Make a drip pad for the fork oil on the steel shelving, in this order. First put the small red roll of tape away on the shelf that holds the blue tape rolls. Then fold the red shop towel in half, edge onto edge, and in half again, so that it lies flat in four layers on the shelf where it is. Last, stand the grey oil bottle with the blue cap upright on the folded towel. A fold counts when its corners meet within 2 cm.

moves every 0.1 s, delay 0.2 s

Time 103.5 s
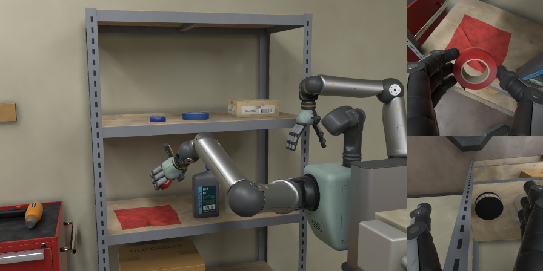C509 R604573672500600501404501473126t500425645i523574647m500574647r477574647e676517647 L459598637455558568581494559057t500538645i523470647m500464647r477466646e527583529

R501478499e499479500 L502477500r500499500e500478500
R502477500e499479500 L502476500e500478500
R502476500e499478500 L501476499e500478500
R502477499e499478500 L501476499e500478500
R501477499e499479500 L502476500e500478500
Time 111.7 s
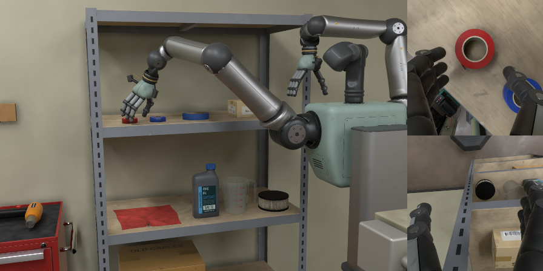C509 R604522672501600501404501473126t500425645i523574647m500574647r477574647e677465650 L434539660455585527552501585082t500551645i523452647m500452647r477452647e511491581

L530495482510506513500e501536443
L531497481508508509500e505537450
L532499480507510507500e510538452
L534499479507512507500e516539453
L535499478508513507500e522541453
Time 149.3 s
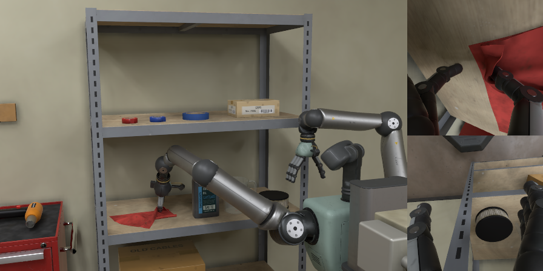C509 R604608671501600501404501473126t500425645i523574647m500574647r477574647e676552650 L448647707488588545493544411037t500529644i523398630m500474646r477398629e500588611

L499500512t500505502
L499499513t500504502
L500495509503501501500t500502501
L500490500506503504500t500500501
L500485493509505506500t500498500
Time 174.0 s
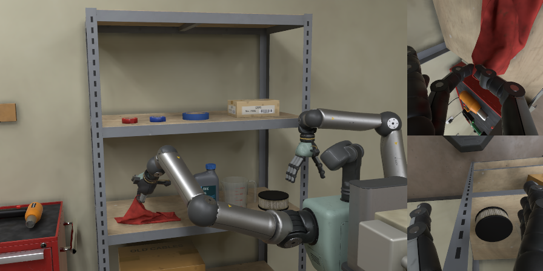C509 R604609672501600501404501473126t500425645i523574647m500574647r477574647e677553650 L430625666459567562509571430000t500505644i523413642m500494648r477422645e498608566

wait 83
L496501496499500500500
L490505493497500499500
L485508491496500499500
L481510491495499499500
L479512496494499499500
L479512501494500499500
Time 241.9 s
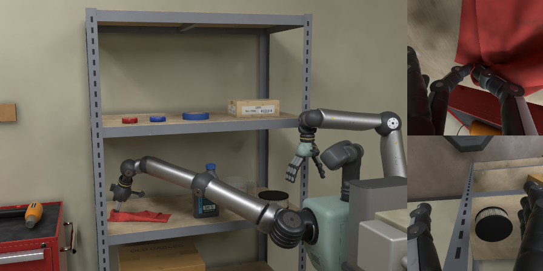C509 R604609672501600501404501473126t500425645i523574647m500574647r477574647e677552650 L401649696466588532500534406000t500504643i523413642m500492649r477422645e499607640

L502497503502500502500t500523501i500488491m500480497r500481489e501495497
L502497503502500502500t500528502i500488491m500476498r500485490e500496496
L502497503t500525501m500478501r500491493
L501499504501500501500t500522501m500490501r500495495
L500501505501500501500t500518500i500496497m500498500r500496497
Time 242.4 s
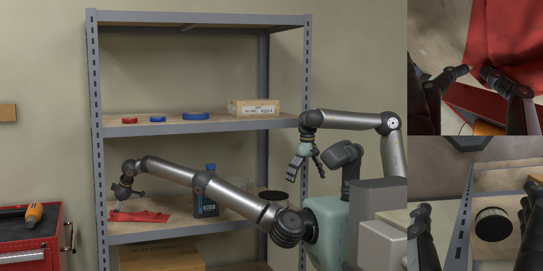C509 R604608672501600501404501473126t500425645i523574647m500574647r477574647e677552650 L400648699463586534499537407030t500522644i523404635m500475646r477402633e500604638

L500501505501500502500i500496496r500497497
L499501505502500502500t500512501i500496496
L499501506r500499499
L499502506502500501500t500506502
L499502507t500504502
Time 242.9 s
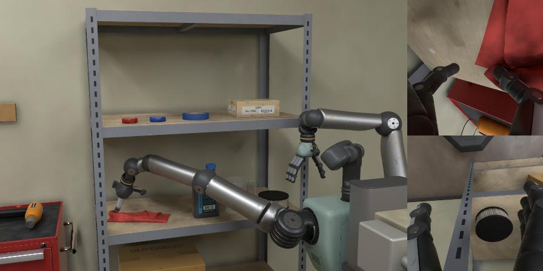C509 R604608671501600501404501473126t500425645i523574647m500574647r477574647e676552650 L400646702461584536498539408050t500538643i523399630m500469646r477398629e500605640

L499502507502500501500t500501502e499503501
L499502508502500502500t500498501e500500499
L499501507502500502500t500496501e500500499
L500497505503501502500t500496501
L502493501503501502500t500495501
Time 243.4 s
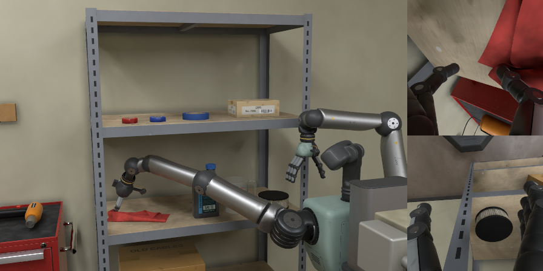C509 R604609672501600501404501473126t500425645i523574647m500574647r477574647e676553650 L399646705458583537497540408053t500540645i523397629m500470646r477398629e500605640

L504489493504501503500t500495500
L508487486505501504500
L513484479505502505500
L518483476505502506500e495479443
L518486480504502505500t500499499
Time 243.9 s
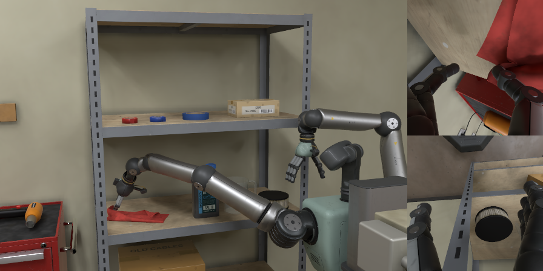C509 R604609672501600501404501473126t500425645i523574647m500574647r477574647e677553650 L400643704455579543494545411047t500534646i523397629m500470646r477398629e500597630

L515490487503501503500
L509495493
hold
L502499499
hold
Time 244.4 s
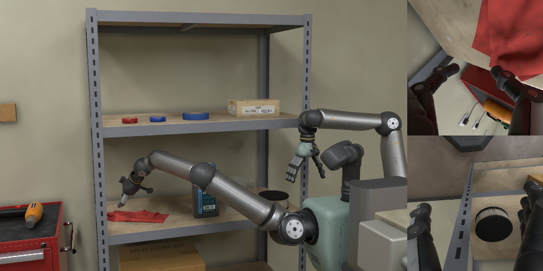C509 R604608672501600501404501473126t500425645i523574647m500574647r477574647e677553650 L407637695450572549489550414045t500532645i523397629m500470646r477398629e499590607

L501498499500501500500
L503498499t500499500m500501500
L510499497497501500500t500495500m500504500
L518499495494501500500
L529499494491503500500t500495500m500504500
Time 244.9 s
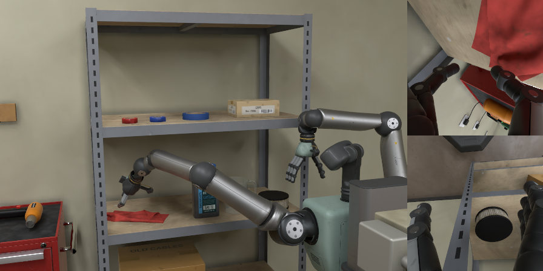C509 R604608672501600501404501473126t500425645i523574647m500574647r477574647e677553650 L407637695451573549488550414044t500532645i523397629m500470646r477398629e499589607

L538499492489504499500t500498500m500503500
L540499490488504499500t500490498i500503503m500515496r500503503
L541500489487504499500t500498500i500500501m500502500r500499500
L538503490487504499500t500493498i500501501m500508498r500501501
L536504491487504499500t500503501i500499499m500495502r500499499e508491505
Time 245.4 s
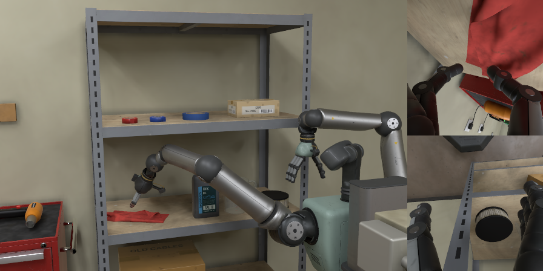C509 R604608672501600501404501473126t500425645i523574647m500574647r477574647e677552650 L425637691454581537483533407026t500524644i523398630m500481645r477399630e506580604

L533505492488504499500t500503501e501499504
L532506492489503499500i500497497e501499504
L526506493491502499500r500498498
L520504495493502499500i500497497
L512501497496502499500m500499500
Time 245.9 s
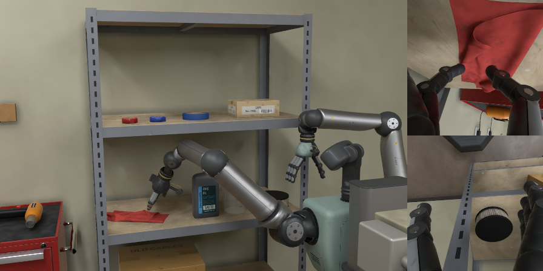C509 R604609672501600501404501473126t500425645i523574647m500574647r477574647e676552650 L443641686457588521477512403030t500525645i523400631m500477646r477399631e509577604

hold
hold
hold
hold
hold
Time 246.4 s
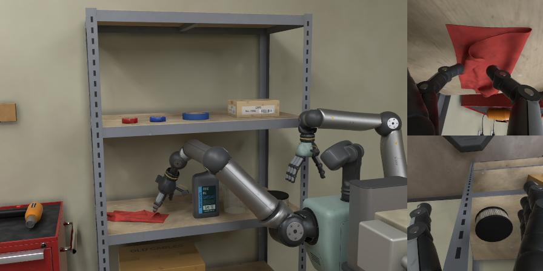C509 R604609672501600501404501473126t500425645i523574647m500574647r477574647e676552650 L447642685458589518475507403032t500525645i523400631m500476646r477399631e510576605

L502498500
hold
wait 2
L502500500499498499500t500503500m500497500
L502502501497497497500
L502504502495496495500m500498500
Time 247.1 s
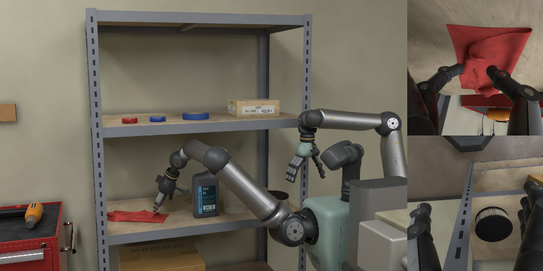C509 R604608671501600501404501473126t500425645i523574647m500574647r477574647e676552650 L447642685459590517476507403033t500526645i523400631m500476646r477399631e510576606

L502506503495494494500
L502506503495494493500
L502506502494494493500
L503508502495494493500
L502509502495495493500
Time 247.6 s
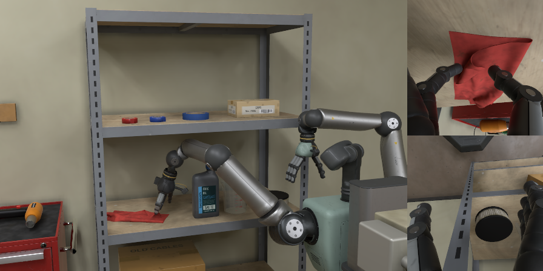C509 R604609672501600501404501473126t500425645i523574647m500574647r477574647e676552650 L448645687468595505485501401037t500528645i523400631m500474647r477399631e512576617

L501510500497497495500
L501511499499499496500
L501506499
L501504498
hold
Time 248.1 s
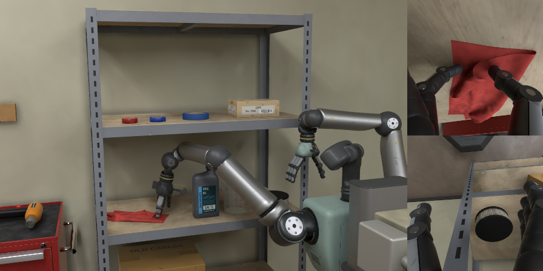C509 R604608671501600501404501473126t500425645i523574647m500574647r477574647e676552650 L448650688478597499491496401036t500528645i523400631m500474646r477399631e512580629

Lm500498502
Lt500502500m500496502
L501503497499499500500t500506500m500491502
L501503496500499500500t500509500m500485502
L501502495t500511500m500480501
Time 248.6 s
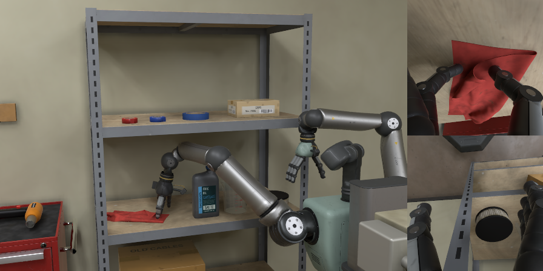C509 R604609672501600501404501473126t500425645i523574647m500574647r477574647e676552650 L448650688477597499491497400039t500530645i523400631m500474646r477399631e512580629

L501502495t500512500m500475501
L501503496499499500500m500476500
L501503497t500506500m500480500
L501503497500500500500
L501503496
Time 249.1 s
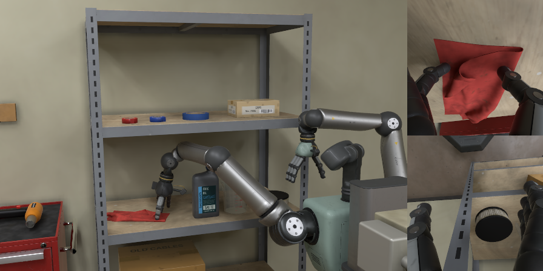C509 R604608671501600501404501473126t500425645i523574647m500574647r477574647e676553650 L448650685478597499493498400074t500543645i523400631m500451646r477399631e511580626

L501502495499500500500t500495500i500498498m500508501r500499499
L501502496t500485498i500501500m500527499r500501501
L501502496t500475495i500503503m500544494r500504503
L501502495499499500500t500475494i500505504m500544491r500506505
Lt500480495i500506504m500527493r500507505
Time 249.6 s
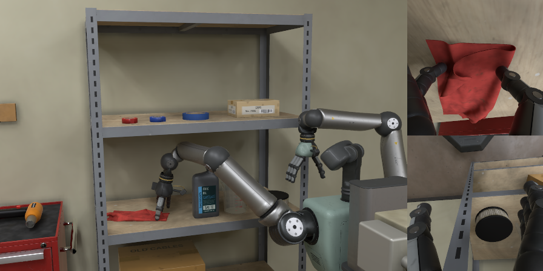C509 R604609672501600501404501473126t500425645i523574647m500574647r477574647e676553650 L448650685478597500493499400060t500536644i523402633m500458646r477400632e511579624

Lt500488499i500506504m500507500r500506505
L502498499t500496502i500507504m500493505r500507505
Lt500502504i500506504m500487506r500506504
Lt500502503i500504502m500492504r500501500
Lt500501502i500502501r500497498
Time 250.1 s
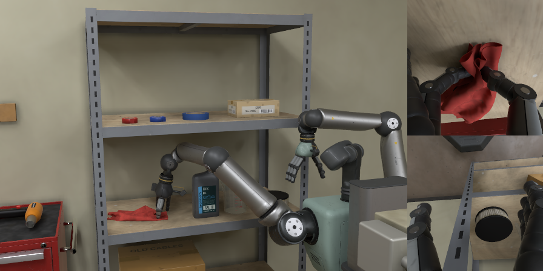C509 R604608672501600501404501473126t500425645i523574647m500574647r477574647e677552650 L448651683478598500494498400013t500515642i523411640m500485644r477411640e511579623

Li500499499r500498498
Li500496498m500498501r500499499
L501501499i500494496r500498498
Lt500501501i500494496r500495497
Li500495496m500497501r500495496
Lt500510500i500494495m500491500r500495496
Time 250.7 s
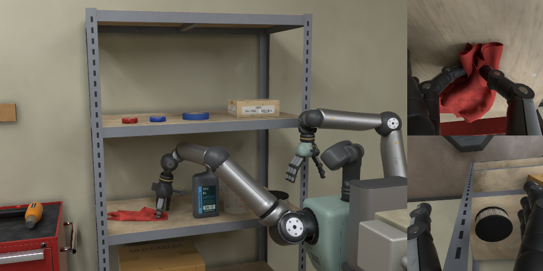C509 R604608672501600501404501473126t500425645i523574647m500574647r477574647e676552650 L448651683478597500494498400016t500515644i523408637m500482645r477407637e511579623

Lt500518502i500492494m500489501r500493494
Lt500519502m500489501
Lt500521501m500487501
Lt500521500m500486501
Lt500521499i500499499m500485502
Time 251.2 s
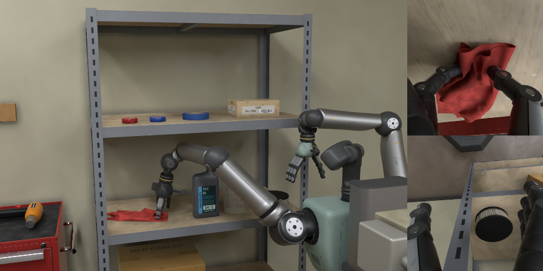C509 R604609672501600501404501473126t500425645i523574647m500574647r477574647e676552650 L448651683478597500494498400041t500531645i523398630m500472645r477399631e511579623

L501501499t500515498m500485501
Lt500502499i500498498m500485501
Lt500495500m500485500
Lt500492501m500485500
Lm500486499
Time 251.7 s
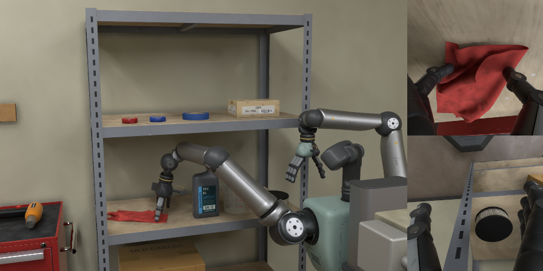C509 R604608671501600501404501473126t500425645i523574647m500574647r477574647e676552650 L448650683478597500494498400071t500549644i523398630m500460645r477399630e511579623

Lm500491499
Lt500498500m500499499
Lm500509500
hold
hold
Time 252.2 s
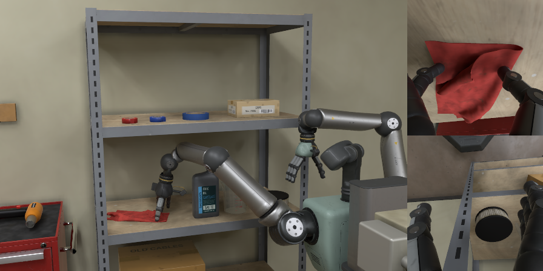C509 R604609672501600501404501473126t500425645i523574647m500574647r477574647e676553650 L448651683478597500494498400074t500542645i523398630m500450644r477399630e511579623

Lm500505500
Lm500505500
Lm500505500
Lm500505500
hold
hold
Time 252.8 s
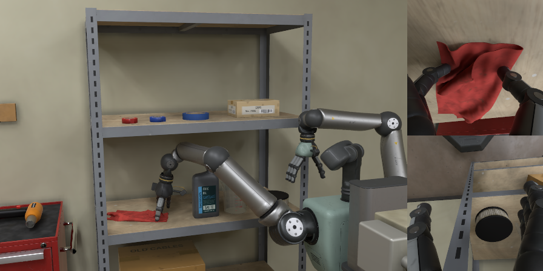C509 R604609672501600501404501473126t500425645i523574647m500574647r477574647e676552650 L448651683478597500494498400064t500542644i523398630m500460644r477399630e511579623

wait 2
L501493499501501502500
L500486500502502504500
L499486501502506504500t500501500
L498491503502510504500t500502500
L496494504502511504500
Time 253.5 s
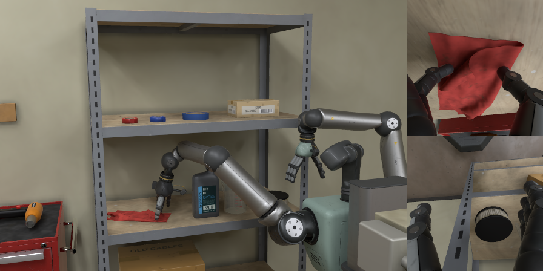C509 R604609672501600501404501473126t500425645i523574647m500574647r477574647e676552650 L448647684474597502491500400062t500541644i523398630m500461644r477399630e511577620

L496495504502511503500
L496495504502511503500t500502501
L497495504502512503500
L497494504502512504500t500501500
L496494504502511504500
